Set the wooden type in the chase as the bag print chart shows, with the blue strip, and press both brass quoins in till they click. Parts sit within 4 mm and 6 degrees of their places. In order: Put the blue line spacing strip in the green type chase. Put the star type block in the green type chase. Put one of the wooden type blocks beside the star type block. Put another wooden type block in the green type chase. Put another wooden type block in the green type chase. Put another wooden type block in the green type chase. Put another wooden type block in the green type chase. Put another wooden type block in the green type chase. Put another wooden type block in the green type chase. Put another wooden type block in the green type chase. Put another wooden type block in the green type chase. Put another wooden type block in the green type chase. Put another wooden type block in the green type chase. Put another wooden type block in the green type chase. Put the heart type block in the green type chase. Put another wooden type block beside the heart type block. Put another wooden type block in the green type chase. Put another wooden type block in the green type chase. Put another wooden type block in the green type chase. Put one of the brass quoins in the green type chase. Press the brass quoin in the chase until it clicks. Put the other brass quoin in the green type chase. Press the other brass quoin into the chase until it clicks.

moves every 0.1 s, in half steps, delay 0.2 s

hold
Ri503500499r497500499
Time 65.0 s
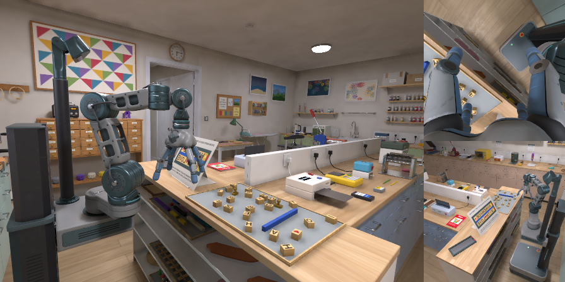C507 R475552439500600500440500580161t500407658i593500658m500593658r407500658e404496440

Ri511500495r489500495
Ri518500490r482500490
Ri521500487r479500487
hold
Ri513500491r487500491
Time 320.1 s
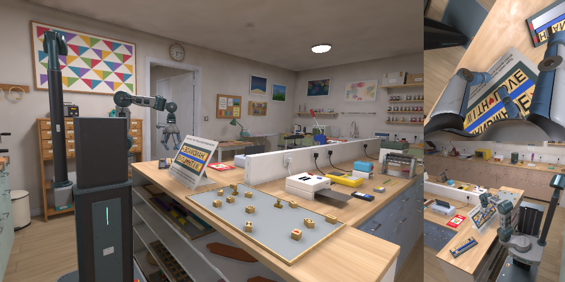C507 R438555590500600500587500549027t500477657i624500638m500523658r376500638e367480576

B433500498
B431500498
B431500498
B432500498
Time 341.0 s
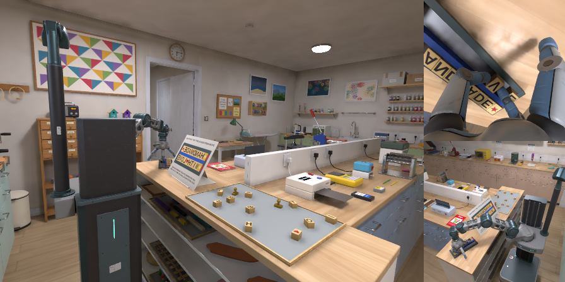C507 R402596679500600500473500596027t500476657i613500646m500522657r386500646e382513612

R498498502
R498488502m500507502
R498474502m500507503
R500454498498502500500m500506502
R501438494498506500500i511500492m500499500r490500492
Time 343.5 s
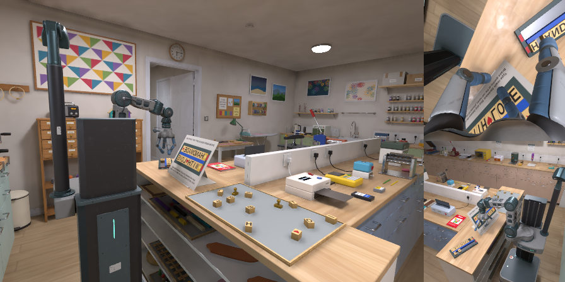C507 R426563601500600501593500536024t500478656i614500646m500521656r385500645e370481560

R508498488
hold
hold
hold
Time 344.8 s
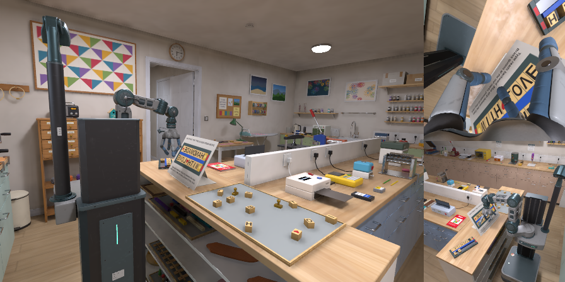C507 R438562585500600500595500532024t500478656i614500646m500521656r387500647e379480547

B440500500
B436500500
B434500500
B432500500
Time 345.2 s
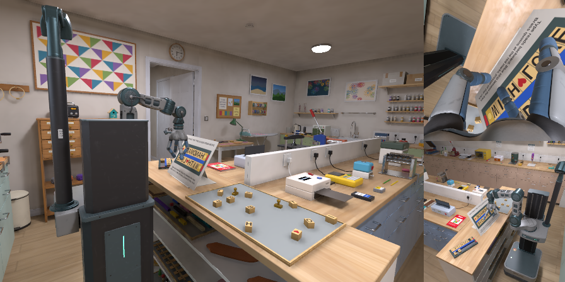C507 R454562564500600500595500532024t500478656i614500646m500521656r387500647e394480528

B431500500
B431500500
B433500500
B435500500
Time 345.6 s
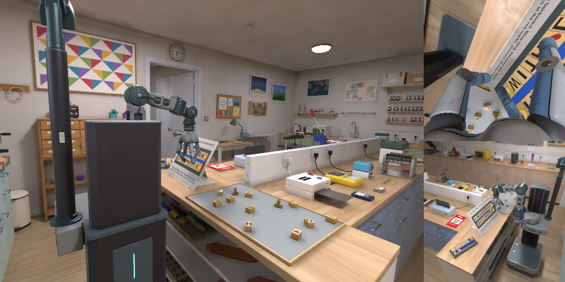C507 R472562540500600500595500532024t500478656i614500646m500521656r387500647e412480504

B438500501
B443500501
B449500500
B455500500
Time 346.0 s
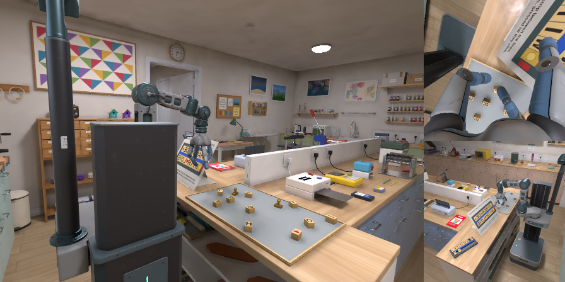C507 R490562517499600500595501532024t500478656i614500646m500521656r387500647e430480481

B461500500
B468500500
B476500500
B485500500
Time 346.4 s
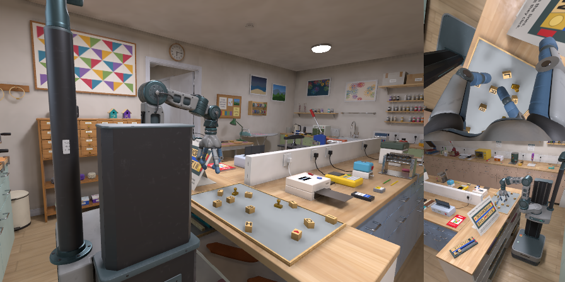C507 R501562502499600500595501532024t500478656i614500646m500521656r387500647e442480465

B494500500
hold
hold
hold
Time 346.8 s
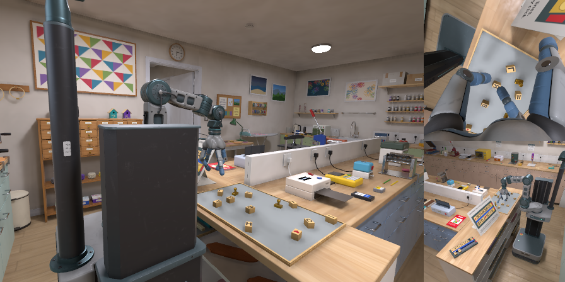C507 R504562498499600500595501532024t500478656i614500646m500521656r387500647e447480459

hold
hold
R511502494
R525504483500502500500
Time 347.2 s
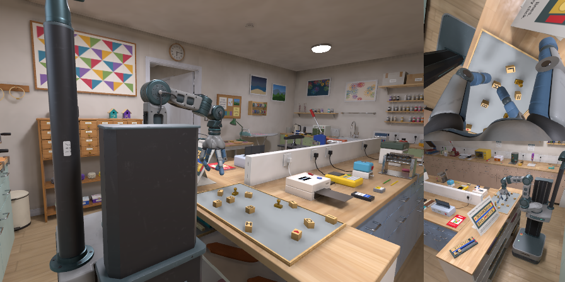C507 R504562498500600500595500532024t500478656i614500646m500521656r387500647e446480459

R549508468500504500500
R568512454500506500500
R586516442500508500500
R595518436500508500500
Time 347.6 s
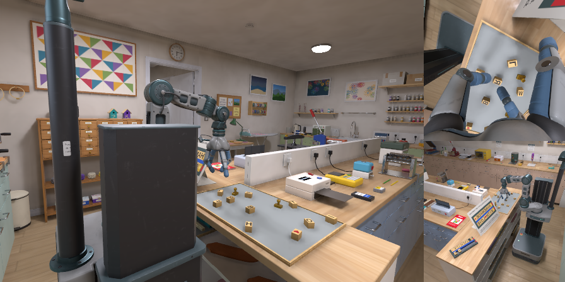C507 R511564494499600500595501531024t500478656i614500646m500521656r387500647e450481459

R597518434500508498500
R599518433500508498500
R599518433500510498500
R599518433500510500500
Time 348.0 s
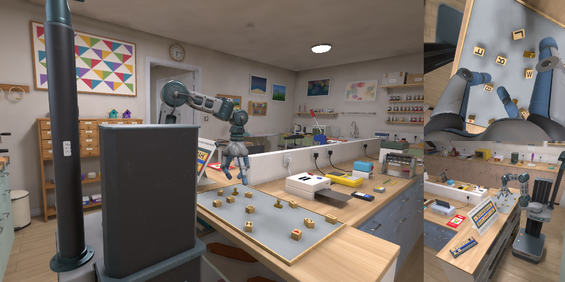C507 R531567480499600500597501525024t500478656i614500646m500521656r387500647e464481459

R597518434500508498500
R597518436500508498500
R597518436500508498500
R599520433500508498500
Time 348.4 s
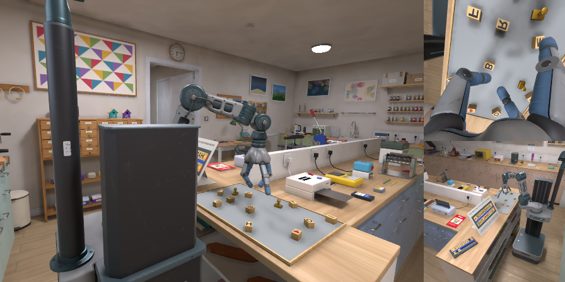C507 R552571466499600500598501519024t500478656i614500646m500521656r387500647e482485455

R599520433502510498500
R597518436502510498500
R595518436500508498500
R592516439500508498500
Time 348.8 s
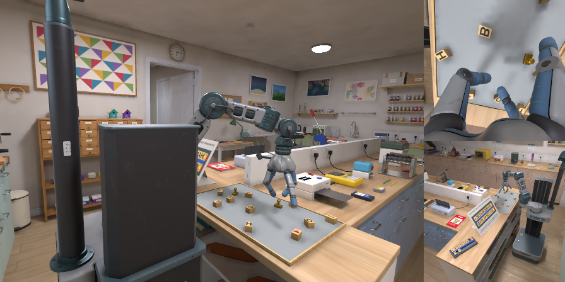C507 R573575452499600500599501512024t500478656i614500646m500521656r387500647e501492449

R579514448500506498500
R563512457500506498500
R544508473
R527504484
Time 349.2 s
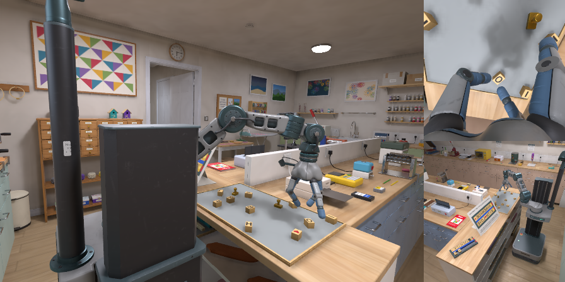C507 R591579440499600500600501507024t500478656i614500646m500521656r387500647e519502441

R511502494
hold
hold
hold
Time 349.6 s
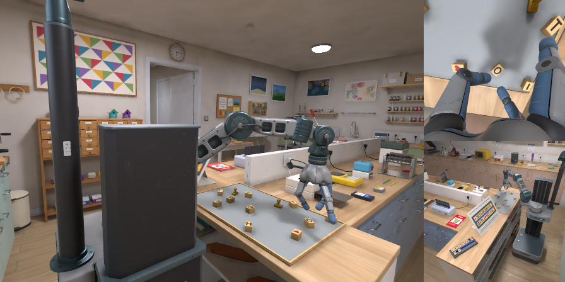C507 R596580436499600500600501506024t500478656i614500646m500521656r387500647e525508437

hold
R501512504502502500500
R500526510
R498538513
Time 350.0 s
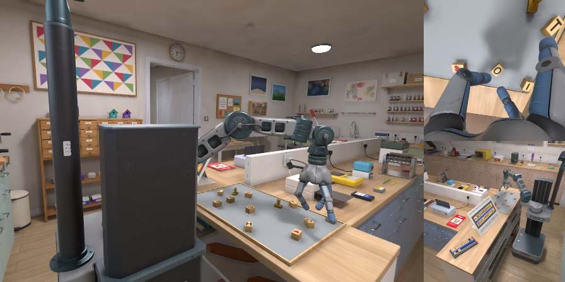C507 R596580437500600500600500506024t500478656i614500646m500521656r387500647e524507437

R499544515
R498544511500502498500
R499540506
R500528502
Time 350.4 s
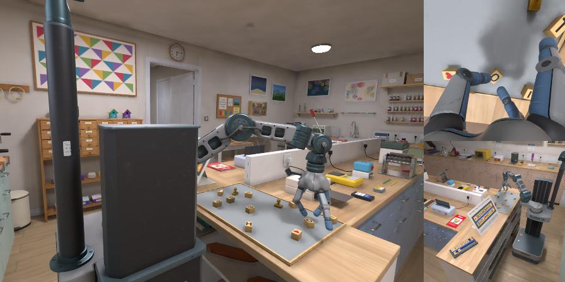C507 R596588439500600500600500505024t500478656i614500646m500521656r387500647e525509438

R500518500
R500510500
R498506500
hold
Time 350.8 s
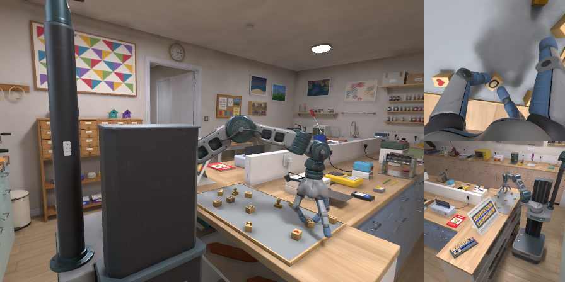C507 R596594440500600500600500504024t500478656i614500646m500521656r387500647e526511439

hold
hold
Rt500502501i510500492m500499501r489500491
hold
Rt500502501m500498501
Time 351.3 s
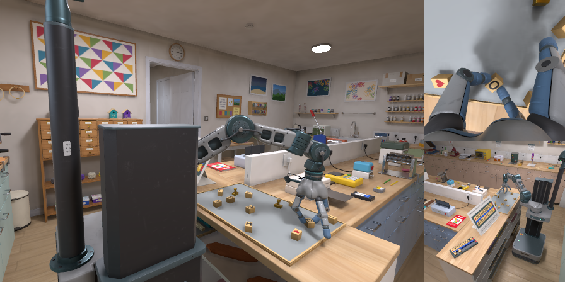C507 R596594440500600500600500504024t500478656i614500646m500521656r387500647e526511439

Rm500497501r496500497
Ri501500499m500499499r499500500
Rt500502499i497500502m500498499r503500503
Rt500504499i496500504m500496498r506500505
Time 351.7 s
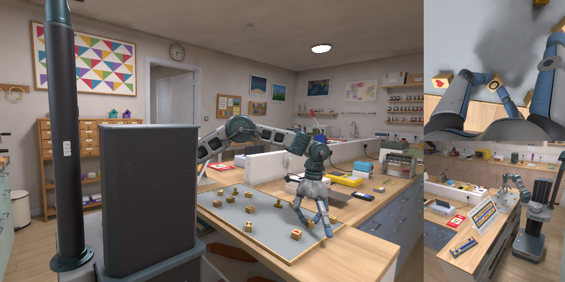C507 R596594440500600500600500504022t500479657i623500639m500520657r376500638e526511439

Ri493500506r505500504
Rt500503499r505500504
Rr505500504
hold
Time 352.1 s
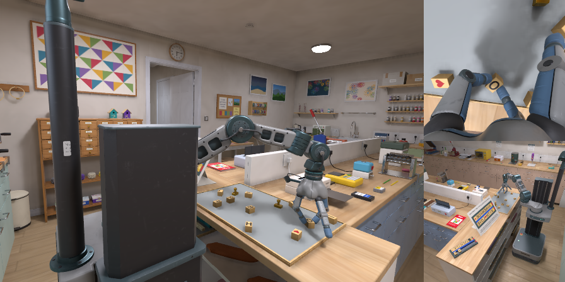C507 R596594440500600500600500504021t500481657i620500642m500520657r381500642e526511439

R500498500i498500501
R500484500
R500468500i498500501r501500501
R498446500
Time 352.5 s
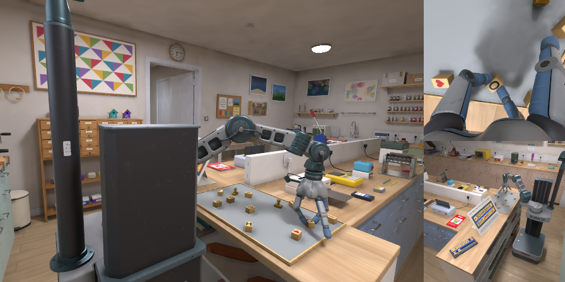C507 R596594440500600500600500504021t500481657i616500645m500520657r385500646e526511439

R493434504500498502500
R474442515
R451458530500496500500m500495498r499500499
R424470550500492500500
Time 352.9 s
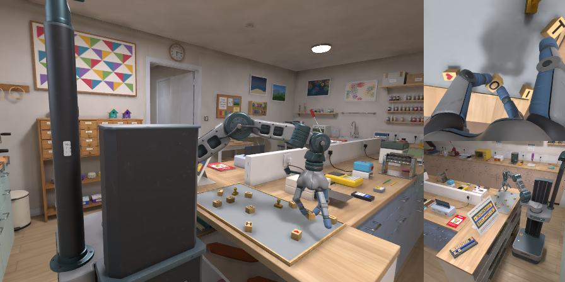C507 R595584440500600500600500505021t500481657i614500646m500520657r386500647e524508439

R404474562498490500500
R395476568498490502500r501500500
R394478570500490502500
R393480568500490502500
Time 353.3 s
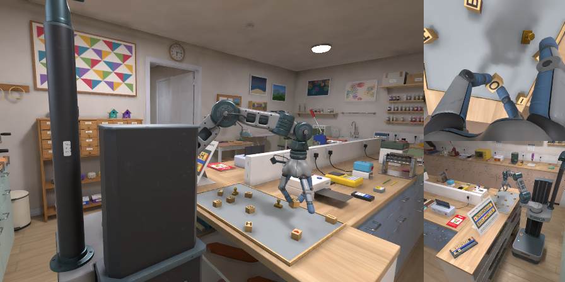C507 R581577449501600500600499510021t500481657i614500646m500520657r385500646e510497446

R391480569498490502500
R391480569498488502500
R393480568500490502500e410472520
R393482568500490502500e411476514
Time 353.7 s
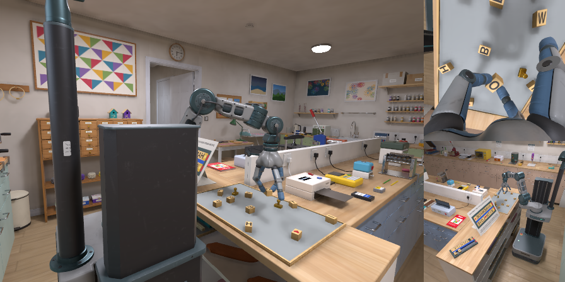C507 R558572464501600500599499517021t500481657i614500646m500520657r387500646e489487454

R393482568500490502500
R392482570498490502500
R394482570498490502500
R395482568500490502500
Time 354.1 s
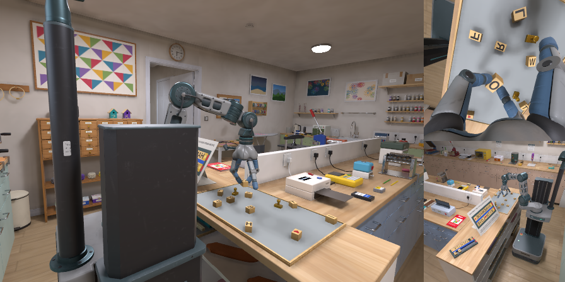C507 R536569478501600500597499525021t500481657i614500646m500520657r387500646e469482458

R397484565500490502500
R409486557500490502500
R428488547500492502500
R451492532
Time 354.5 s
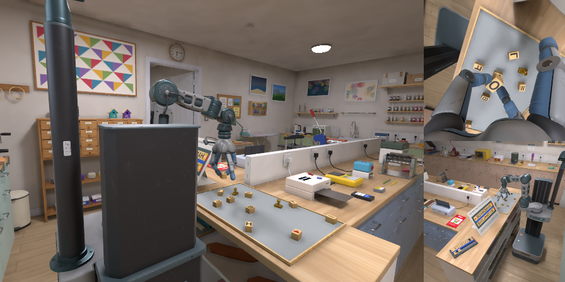C507 R513565493500600500595500531021t500481657i614500646m500520657r387500646e452481460

R469494520500498500500
R485498509500498500500
R496500503
hold
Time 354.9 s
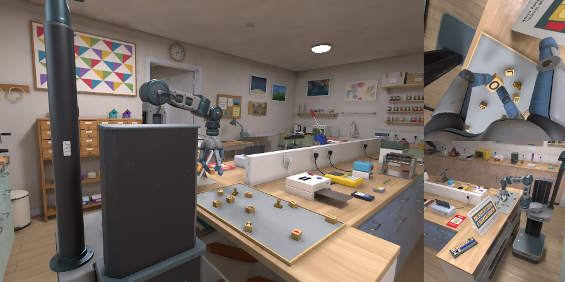C507 R502563500500600500594500535021t500481657i614500646m500520657r387500646e445480459

hold
hold
B502500500
B508500500
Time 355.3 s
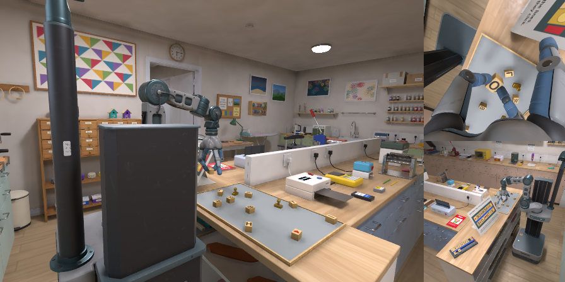C507 R501563501500600500593500536021t500481657i614500646m500520657r387500646e445480459

B517500500
B526500500
B535500500
B542500499
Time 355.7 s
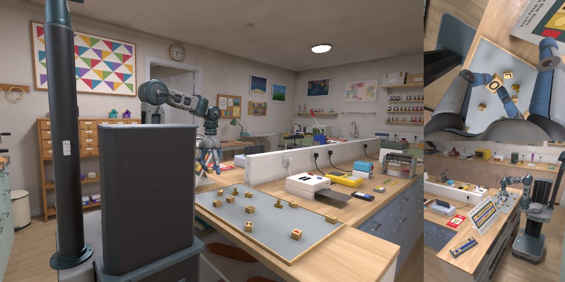C507 R499563503500600500593500536021t500481657i614500646m500520657r387500646e443480462

B549500499
B555500499
B560500499
B564500499
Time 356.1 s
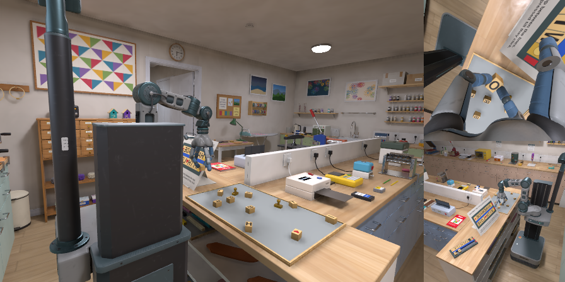C507 R488563518500600500594500535021t500481657i614500646m500520657r387500646e432480477

B567500499
B568500499
B568500499
B567500499
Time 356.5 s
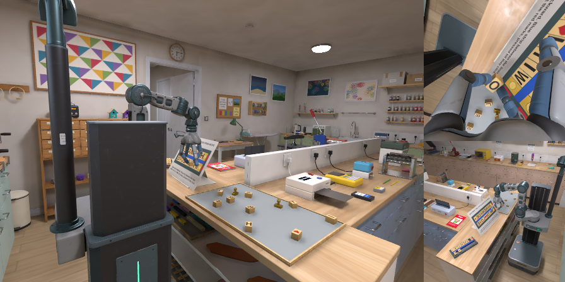C507 R471563540500600500594500535021t500481657i614500646m500520657r387500646e415480499

B565500499
B561500500
B556500500
B551500499
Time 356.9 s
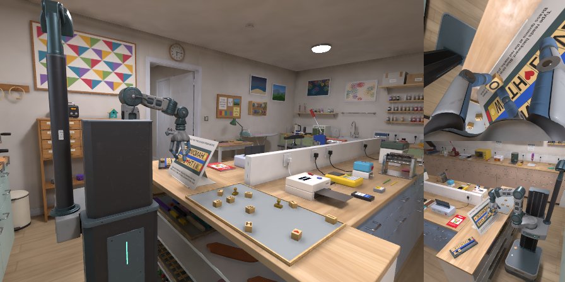C507 R454563564500600500594500535021t500481657i614500646m500520657r387500646e397480523

B545500499
B537500500
B528500500
B520500500
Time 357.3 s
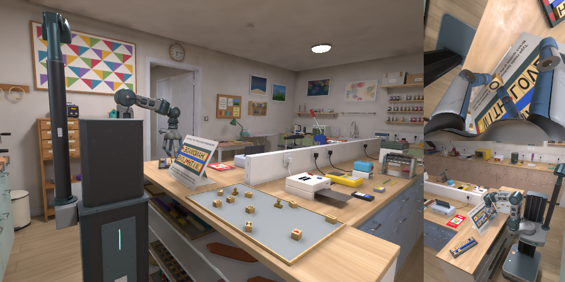C507 R440563582500600500594500535021t500481657i614500646m500520657r387500646e383480541

B511500500
hold
hold
hold
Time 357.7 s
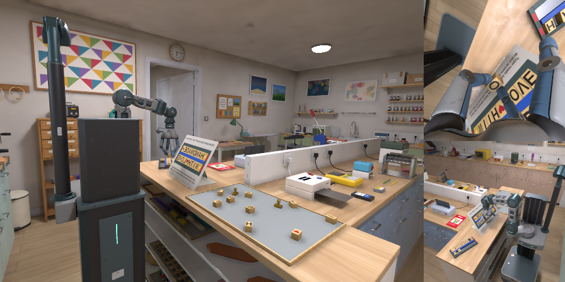C507 R434563590500600500594500535021t500481657i614500646m500520657r387500646e377480549

hold
hold
hold
R492502512500498500500
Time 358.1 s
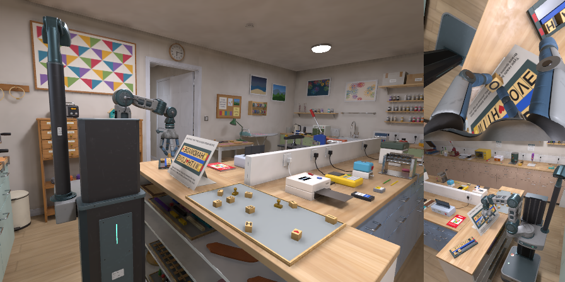C507 R434563589500600500594500535021t500481657i614500646m500520657r387500646e377480549

R482506530500494500500
R467510558500488500500
R450514579500482500500
R442516597500478500500
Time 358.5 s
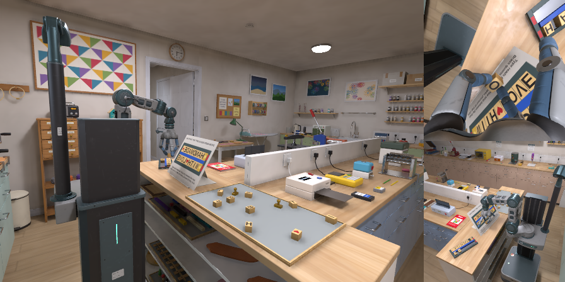C507 R433564592500600500593500536021t500481657i614500646m500520657r387500646e377480549

R436518607500476500500
R434520609502474500500
R436520611502472500500
R438522610502468500500
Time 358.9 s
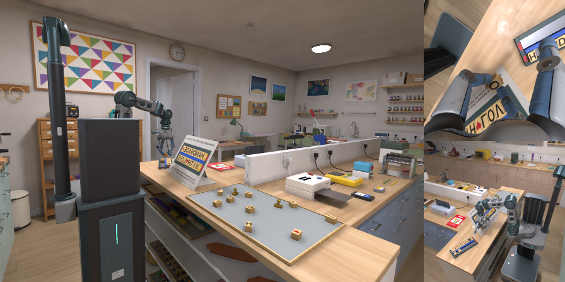C507 R421567611500600499587500550021t500481657i614500646m500520657r387500646e378481558

R443524611502462502500
R450528608502450502500
R465530601502440500500
R481532587502434500500
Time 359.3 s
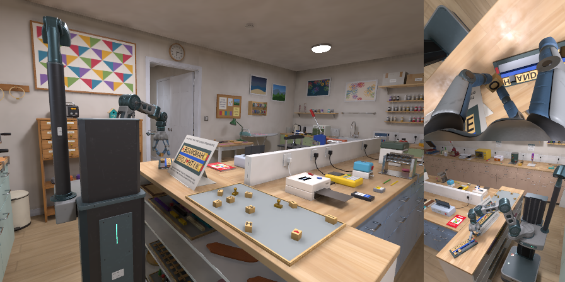C507 R408572635500600499573501569021t500481657i614500646m500520657r387500646e379486573

R492532573502430502500
R500530563502428502500
R503530558502430500500
R505528554502436500500
